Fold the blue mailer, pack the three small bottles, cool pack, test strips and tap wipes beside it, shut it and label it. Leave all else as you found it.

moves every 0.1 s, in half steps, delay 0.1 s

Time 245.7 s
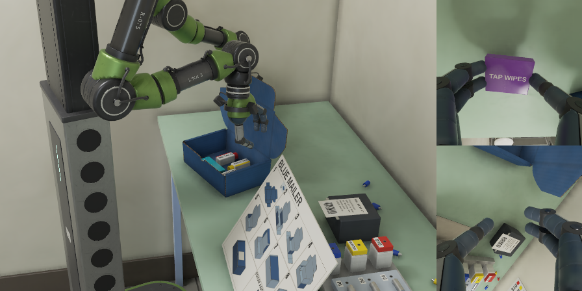C529 R524701623536588531549454574040t500471646i512528647m488528646e436650578 L518748755496600493517494402053t500534644i512464647m488464647e460649727

L449480487497494501500
L416468475497490501500
L396458463500488500500
L389452449504486500500
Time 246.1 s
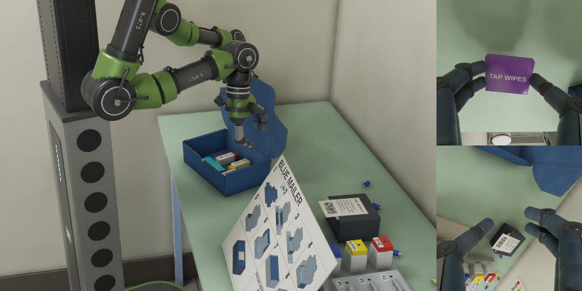C529 R524701623536588531549454574040t500471646i512528647m488528646e436650578 L512746754496600492520493402053t500534644i512464647m488464647e453653722

R499498497 L391452432506484501500
L401454415506482501500
L413456399508482502500
L429460384506482501500
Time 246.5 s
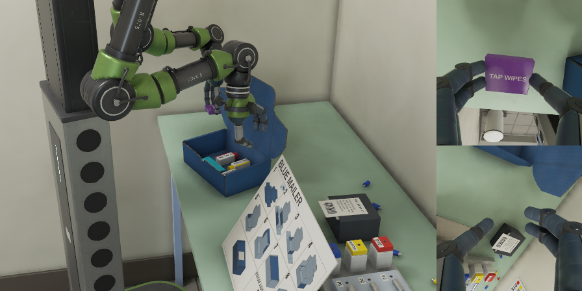C529 R524701623536588531549454574040t500471646i512528647m488528646e436651578 L493738742497600495529496404053t500534644i512464647m488464647e429661700

L446464372506484501500
R498500499 L464470363504484502500
L481476355502486501500
L497482354498488499500
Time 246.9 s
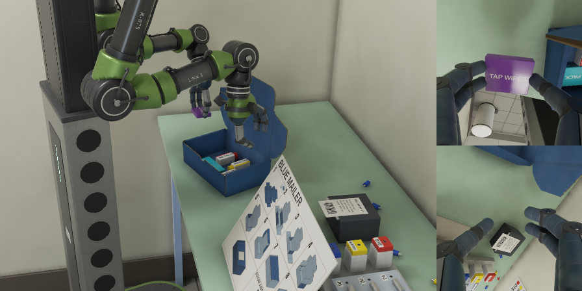C529 R524701623536588531549454574040t500471646i512528647m488528646e436651578 L485732722496600499538500407053t500534644i512464647m488464647e411659687

L511490352495490496500
L522498357492490494500
L531506362490490493500
L535518375492490494500
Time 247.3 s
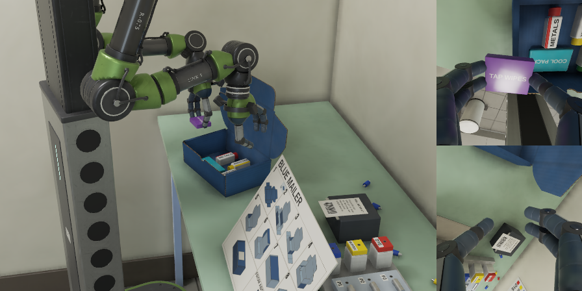C529 R524701623536588531549454574040t500471646i512528647m488528646e436651578 L487731699498600497543499410053t500534644i512464647m488464647e400657690

L538532389494490495500
L532554415498490495500
L523576447502490496500
L513590473507490499500
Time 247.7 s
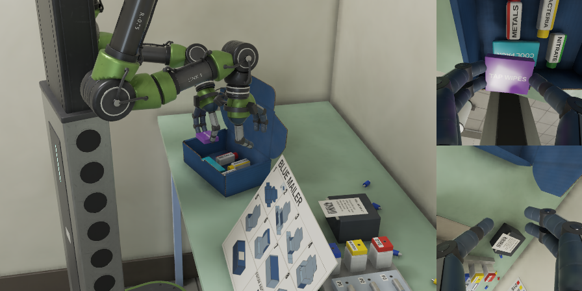C529 R524701623536588531549454574040t500471646i512528647m488528646e436651578 L493736682500600495548496412053t500534644i512464647m488464647e401657697

L505592489508492502500
L502578496506494501500
L500558500
L500536500
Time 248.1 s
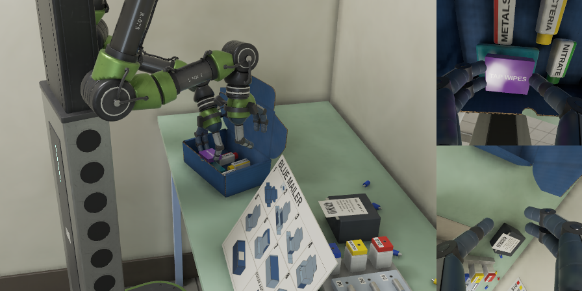C529 R524701623536588531549454574040t500471646i512528647m488528646e436651578 L494750680499600499552500415053t500534644i512464647m488464647e407659699

L500522500
Lt500486497i500513498m500512498
Lt500499500i500501500m500501500
Lt500501500i500499500m500499500
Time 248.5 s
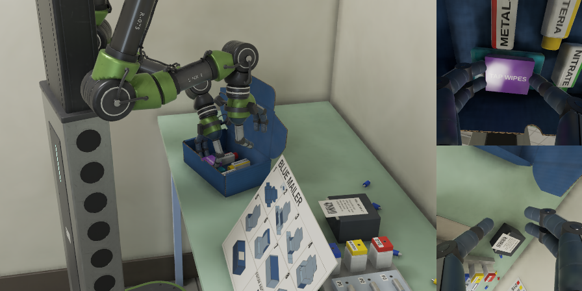C529 R524701623536588531549454574040t500471646i512528647m488528646e436651578 L494754680500600499552500415054t500534644i512464647m488464647e408659698

L498500499t500502500i500497500m500497500
Lt500503500i500497500m500497500
Lt500505500i500496500m500496500
Lt500505501
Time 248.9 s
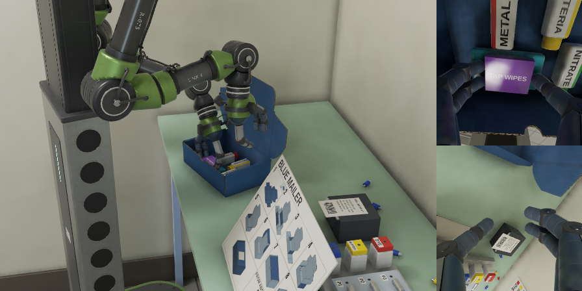C529 R524701623536588531549454574040t500471646i512528647m488528646e436651578 L494754680500600499552500415062t500539645i512460647m488460647e408659699

Li500499500m500499500
L500498500
L500496500
L500482500
L499462502
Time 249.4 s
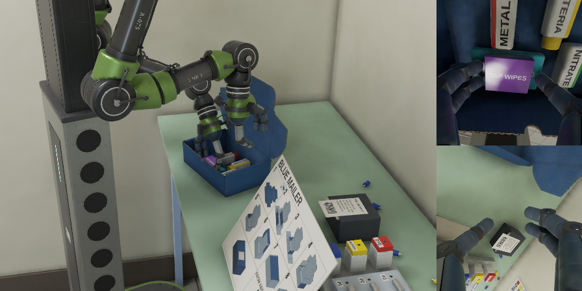C529 R524701623536588531549454574040t500471646i512528647m488528646e436651578 L494754680500600499552500415067t500542646i512459647m488458647e407659699

L497440501
L497426501499500497500
L498414499
L497408501497500496500
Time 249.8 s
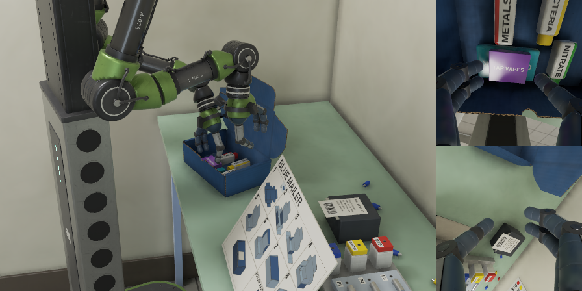C529 R524701623536588531549454574040t500471646i512528647m488528646e436651578 L494745680501600499552499415067t500542646i512459647m488458647e403658699

L497420501
L499450502499500497500
hold
L500492500
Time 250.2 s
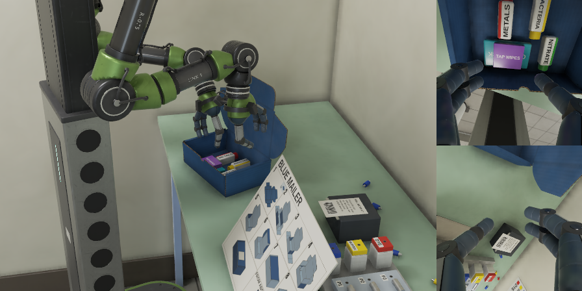C529 R524701623536588531549454574040t500471646i512528647m488528646e436651578 L493733680502600498552497415067t500542646i512459647m488458647e399657699

hold
hold
hold
B492497500
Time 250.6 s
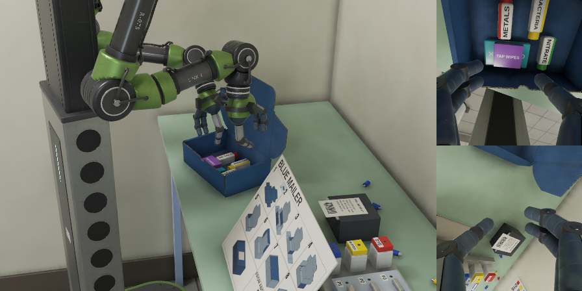C529 R524701623536588531549454574040t500471646i512528647m488528646e436651578 L494733680503600498552497415067t500542646i512459647m488458647e399657699

B479492500
B465487500
B455484500
B448481500
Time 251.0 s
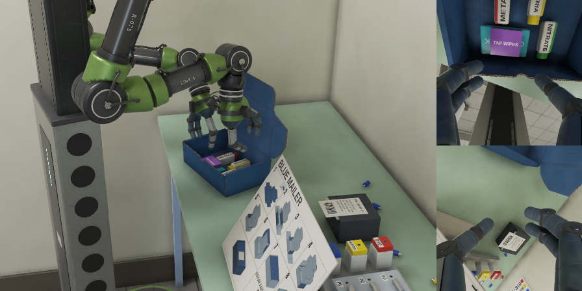C529 R514702614535588531549454574040t500471646i512528647m488528646e426650568 L484733671502600498552497415067t500542646i512459647m488458647e389656689

B445480500
B447481500
B454483500
B465487500
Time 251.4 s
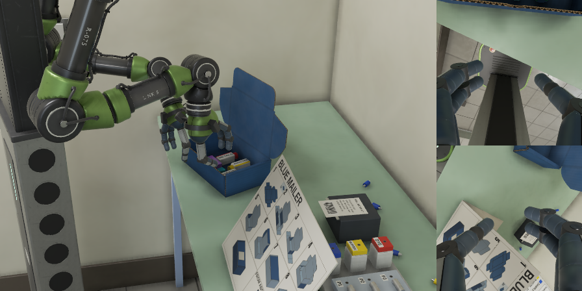C529 R496701595536588532549453574040t500471646i512528647m488528646e410651551 L466732652503600499552497415067t500542646i512459647m488458647e372657672

B479492500
B492496500
B498493500
B498485500
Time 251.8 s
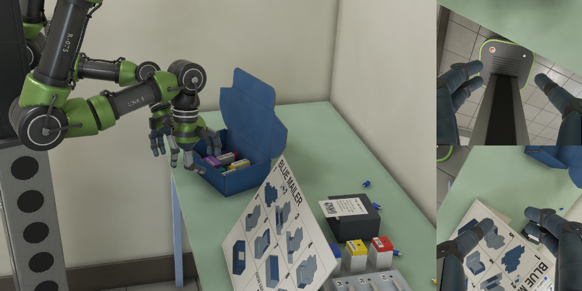C529 R493701591536588531549454574040t500471646i512528647m488528646e406651546 L463733648503600498552497415067t500542646i512459647m488458647e369657666

B494474500
B491463500
B488454500
B487447500
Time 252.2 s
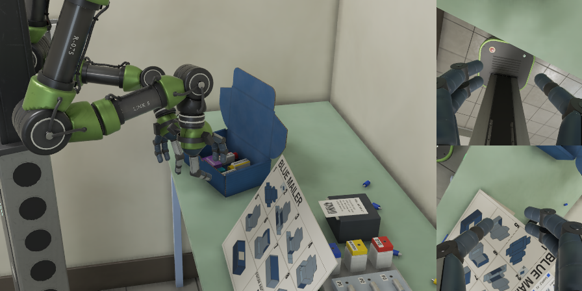C529 R496701576536588531549454574040t500471646i512528647m488528646e409650532 L466733634503600498552497415067t500542646i512459647m488458647e372657652

B486443500
B485439500
B485438500
B485438500
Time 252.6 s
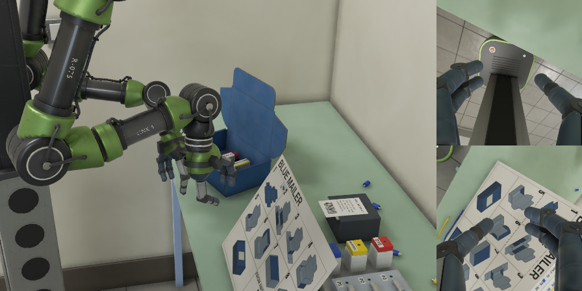C529 R502701550536588531549454574040t500471646i512528647m488528646e414651505 L472733607502600498552497415067t500542646i512459647m488458647e377657626

B486439500
B486442501
B487448501
B488454500
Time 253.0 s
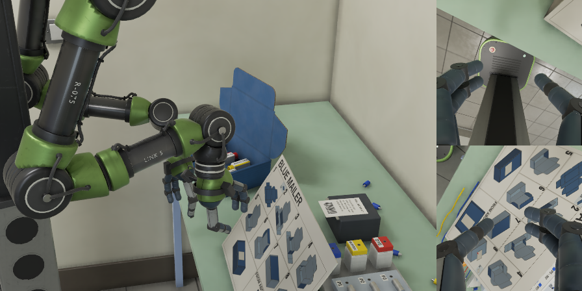C529 R507701524536588532549454574040t500471646i512528647m488528646e420651480 L477732582502600499552498415067t500542646i512459647m488458647e382657601

B491462500
B493472500
B496482500
hold
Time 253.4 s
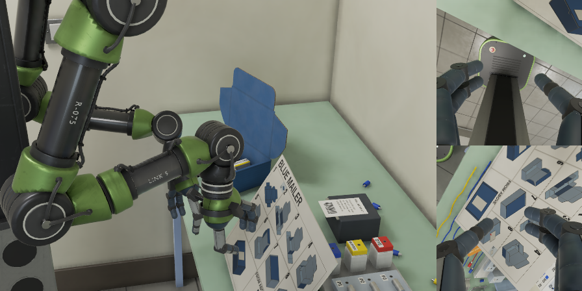C529 R510701511536588532549454574040t500471646i512528647m488528646e423651467 L480732569502600499552498415067t500542646i512459647m488458647e385656587

hold
hold
hold
hold
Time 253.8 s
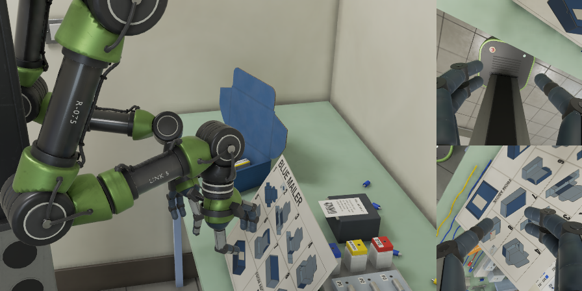C529 R510701512536588531549454574040t500471646i512528647m488528646e423651467 L480733570503600498552497415067t500542646i512459647m488458647e385657587

hold
R511506472483482498500t500498500i500503500m500502500 L491496505512512493500
R522514450467466500500t500496500i500504500m500504500 L480494515524526487500t500496500i500503500m500503500
R531520435456456503500t500496500i500504500m500504500 L471492524534538481500t500498500i500502500
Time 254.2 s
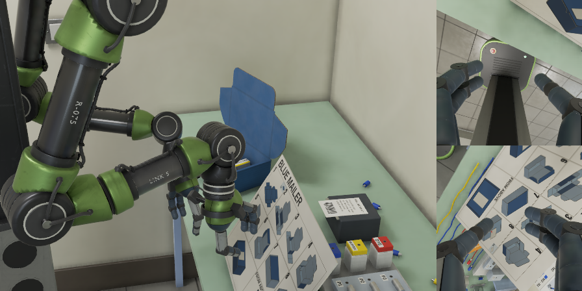C529 R511702508534590528543459581043t500469646i512530647m488529646e423651468 L479732570505600503548500412066t500542646i512459647m488459647e383656588

R536524429455458510500t500497500i500503500m500503500 L466492528536544480500t500494499i500504499m500504499
R543526425464472516500t500496500i500504500m500504500 L466492530536546480500t500499500i500502500m500502500
R547528420477492520500t500496500i500504500m500504500 L466492528537548482500t500495500i500504500m500503500
R545528415499522520500t500496500i500505500m500505500 L466492528536548484500t500501500i500501500m500501500
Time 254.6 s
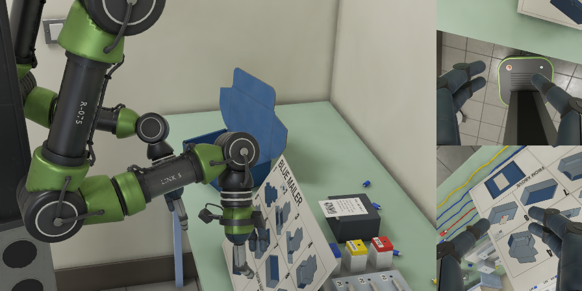C529 R517707497523596514529479593052t500465646i512534647m488534646e429655475 L474731575519596520525515404058t500538645i512463647m488462646e375653592

R539528410518548513500t500497500 L468494529536550486500t500499500
R529524407531572504500t500496500i500504500m500504500 L470494530535550488500t500501500m500501500
R522520408536588495500t500496500i500504500m500504500 L470494530533552491500t500499500i500501500
R516516412532598489500t500495500i500505500m500505500 L472494531531552495500t500496500i500503500m500503500
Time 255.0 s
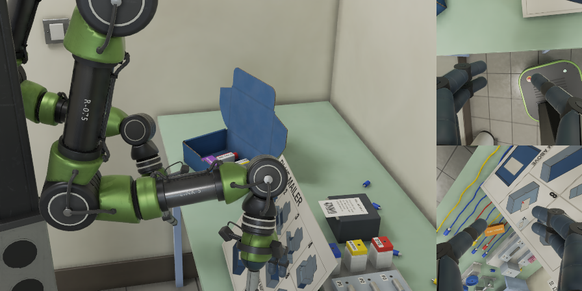C529 R523711482524595520558469575060t500461646i512538647m488538646e434657488 L469730580533589531500533405057t500537645i512463646m488463646e369650595

R512514415527604486500 L475494530529552499500t500498500i500502500m500502500
R515516418520606485500t500496500i500504500m500504500 L478496532527554500500t500496500i500503500m500504500
R519520418517608488500t500496500i500504500m500504500 L480496533526554501500t500499500m500502500
R526524422515608492500t500496500i500504500m500504500 L484496534524556505500t500497500i500503500m500502500
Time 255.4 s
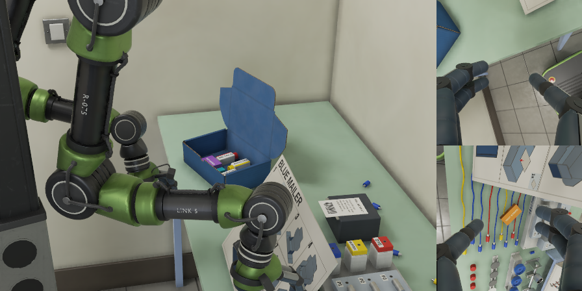C529 R526713469542590513586456526070t500456646i512543647m488543646e437657495 L466729585544584533473547416050t500534645i512466647m488467646e364647593

R531526426514608494500t500496500i500504500m500504500 L485494535522556506500t500499500i500501500
R540530435516608499500t500496500i500504500m500504500 L485492535521556508500t500500501i500501500
R547536443518608500500t500496500i500504500m500504500 L485490537519558507500t500499500
R555540451521608503500t500496500i500504500m500504500 L484488539520560505500t500499500i500501500m500501500
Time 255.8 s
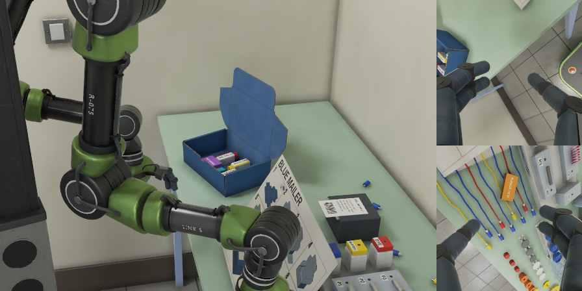C529 R532718457546589494584455469079t500451646i512547647m488547646e445659495 L464728591551582527448554435049t500533646i512467647m488467646e362646585

R559544460524608505500t500496500i500504500m500504500 L485484540520562505500m500500501
R562548468525606508500t500496500i500504500m500504500 L485478541523562507500t500496499i500503500m500503500
R563552479527606508500t500496500i500504500m500504500 L483474541525564508500t500499500
R560554495528606511500t500496500i500504500m500504500 L480472541529564509500t500496499i500503499m500503499
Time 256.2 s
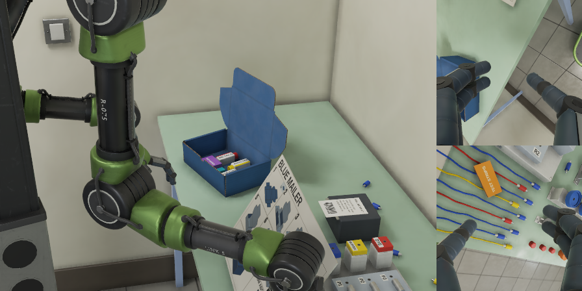C529 R542726451535592481552464422088t500447646i512552647m488552646e456661489 L461724597556581518428559463044t500530645i512469647m488469647e362645574

R553554514532604513500t500496500i500505500m500505500 L477468542532566511500t500499500i500502500m500502500
R545556531535604515500t500496500 L476464542536564513500t500497500i500502500m500502500
R539558543538602514500t500496500i500505500m500505500 L474460541538562514500t500500501
R535558552537602515500t500496500 L474458541537558515500t500497500i500502500m500503500
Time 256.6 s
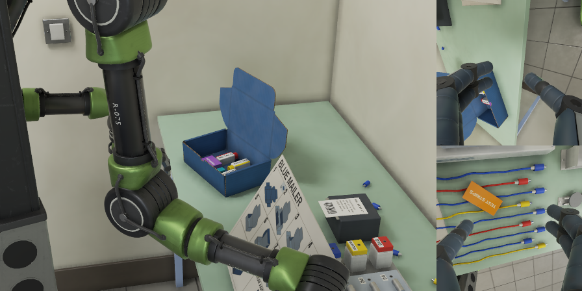C529 R549736454517597483501483402098t500442646i512557647m488557647e465660484 L458719603557581512418557503040t500528645i512471646m488471646e361643568

R530554554537596515500 L474462536534550516500t500501500i500501500m500501500
R520538541528570511500 L481472526525534512500
L490484515514518507500
hold
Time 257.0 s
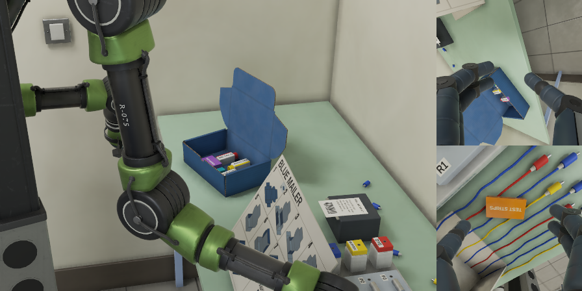C529 R553743462504600495460497408103t500439646i512559647m488559647e469660483 L455714608554584512418548529040t500529645i512472646m488473646e360642566

hold
hold
R497500501500500500500
hold
hold
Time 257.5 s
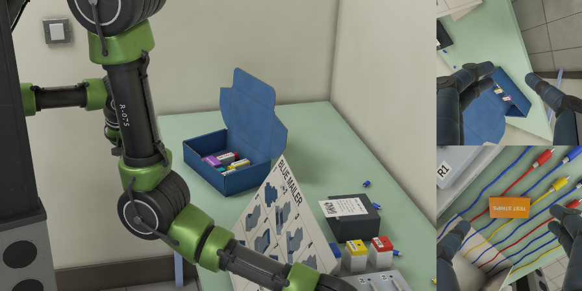C529 R553743462504600496458498409103t500439646i512559647m488559647e469660483 L455714608553584513418548530040t500529645i512472646m488473646e360642567

hold
R499500502 L499502502
hold
hold
R499498502
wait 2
R501528498505510504500t500501500i500499500m500498500
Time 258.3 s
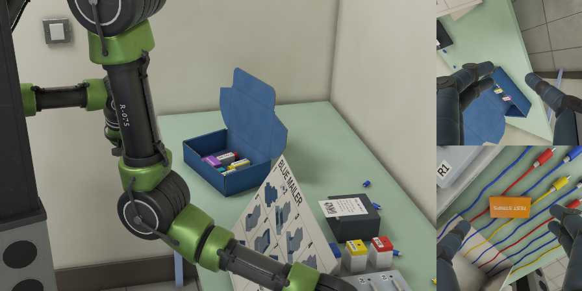C529 R553743462504600496458498409103t500439646i512559647m488559647e469660483 L455714608553584513418548530040t500529645i512472646m488473646e360642567

R503556495508520506500t500505501i500497501m500495501
R503574495507522508500t500501500i500499500m500499500
R500572496506516505500t500502499i500498499m500497500
R498556499503508504500t500502499i500498499m500496499
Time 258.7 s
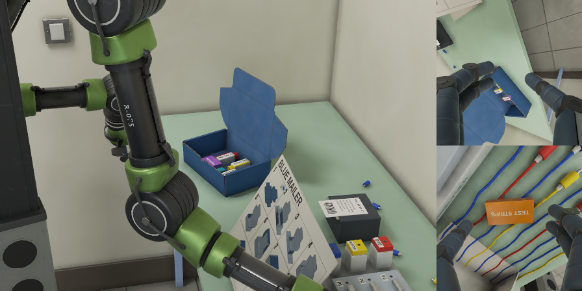C529 R554753462500600499450500414098t500442646i512557647m488556647e475659480 L455714608553584513418548530040t500529645i512472646m488473646e360642566

R497540501t500503500i500497500m500496500
R499522502t500505500i500495500m500495500
R497510501t500505500m500495500
Rt500504500i500496500m500495500
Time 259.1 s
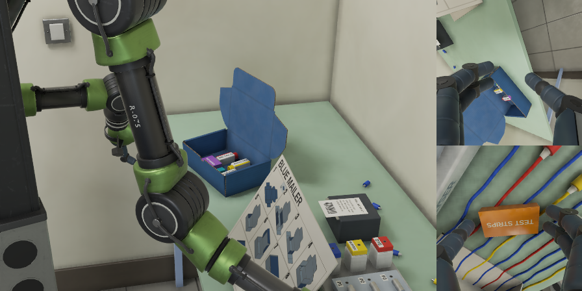C529 R553758462499600500448500414088t500447646i512552647m488550647e478659478 L455714608553584513418548530040t500529645i512472646m488473646e360642566

Rt500505500i500495500m500495500
Rt500505500i500495500m500495500
Rt500505500i500495500m500495500
Rt500505500i500495500m500495500
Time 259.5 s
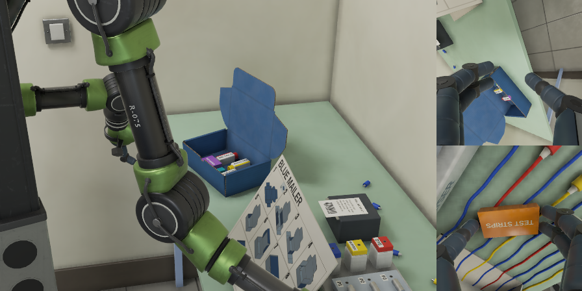C529 R553758462500600500448500414077t500452646i512547647m488545647e478659478 L455714608553584513418548530040t500529645i512472646m488473646e360642567

R499496502t500505500i500495500m500495500
R499486502t500499500i500495500m500499500
R497472501t500499500i500495500
R498448499503498499500t500506500i500497500m500496500
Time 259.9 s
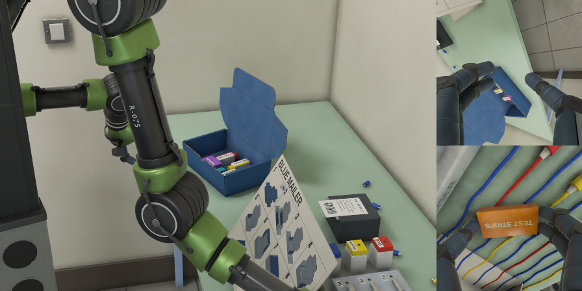C529 R553757462500600500448500414073t500453646i512543647m488543647e477659479 L455714608553584513418548530040t500529645i512472646m488473646e360642567

R498432499505498498500t500520498i500490499m500487499
R498442499t500530494i500482497m500479497
R498464499504500500500t500530493i500478496m500476496
Rt500530493i500475496m500474495
